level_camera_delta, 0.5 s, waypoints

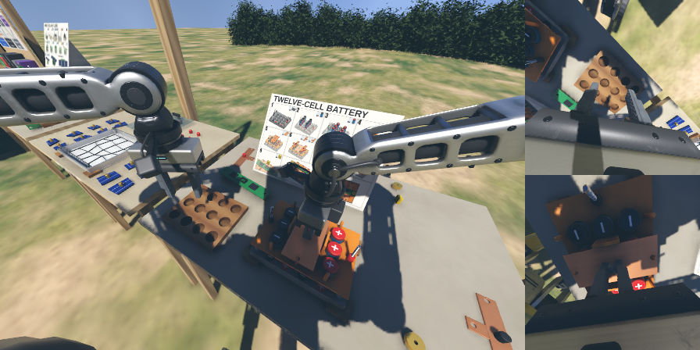R 110 364 225, 0 100 0, 50 0 87, 15. L -171 279 268, 0 100 0, -100 0 2, 50. Base. Head 12 41. Camera 460, 0 65 76, 100 0 0

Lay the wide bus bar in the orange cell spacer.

R500502500500500500519 L500500500 B500500500
